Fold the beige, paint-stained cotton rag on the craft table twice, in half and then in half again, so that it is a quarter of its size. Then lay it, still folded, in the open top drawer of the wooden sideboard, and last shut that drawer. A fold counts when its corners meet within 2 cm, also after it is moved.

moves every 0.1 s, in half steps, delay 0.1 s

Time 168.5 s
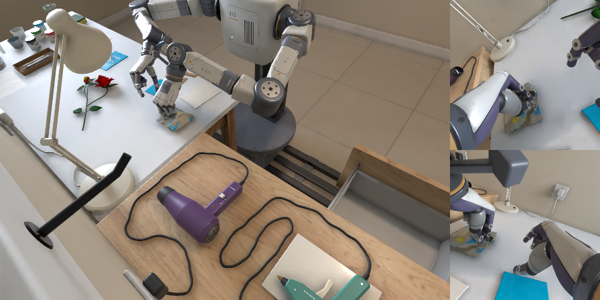C551 R412662457512585449439466429042t512502625i515575625m506544575r490540566l479539560e390637577 L432669434495600506557498582000t514466625i524453625m507452626r490457556l478458551e521643416

hold
L501504501496500498500
L503508503492498500500
L503508503492498500500
L503506503494498500500
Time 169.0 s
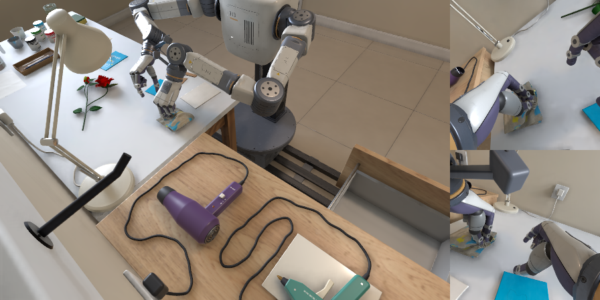C551 R412662457512585449439466429042t512502625i515575625m506544575r490540566l479539560e390637577 L432670434496600503557500582000t514466625i524453625m507452626r490457556l478458551e521643417

hold
L500504500
hold
hold
Lt500501499i500497501m500497500
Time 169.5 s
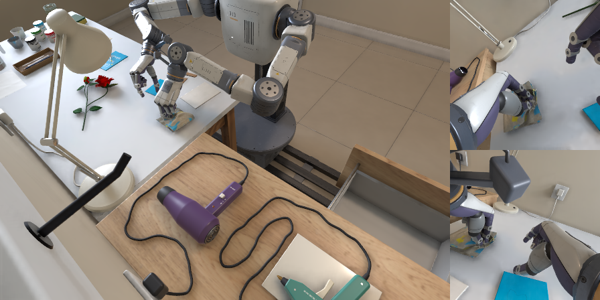C551 R412662457512585449439466429042t512502625i515575625m506544575r490540566l479539560e390637577 L433670434496600500556502583000t514466625i524453625m507452626r490457556l478458551e521643417

Lt499506500
Lt499507500
Lt499508501i500497501m500497500
Lt499509501
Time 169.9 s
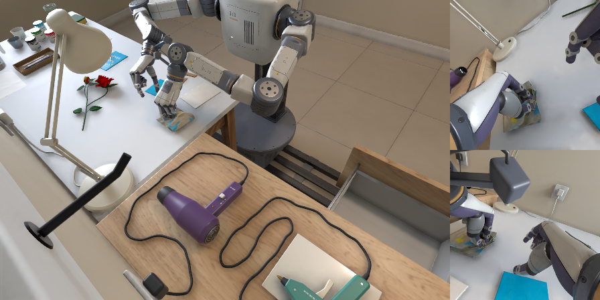C551 R412662457512585449439466429042t512502625i515575625m506544575r490540566l479539560e390637577 L433671434496600500556502583005t513470625i523451625m507449626r490457556l478458551e521643417

Lt499508500m500497500
Lt499508500i500498501m499497500
Lt499508500
L500502500t499508500i500498501m499497500
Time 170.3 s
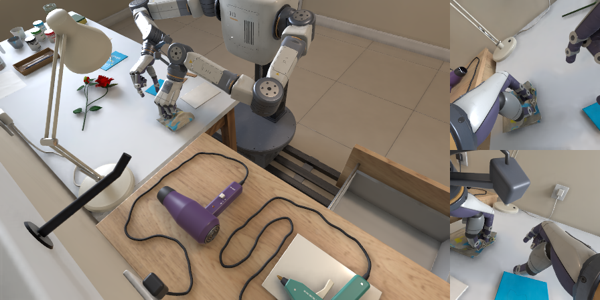C551 R412662457512585449439466429042t512502625i515575625m506544575r490540566l479539560e390637577 L433671434496600501556502583016t512478625i523449626m506446625r490457556l478458551e521643417

Lt499508500
Lt499507500m499497500
Li500498501
Lm499497500
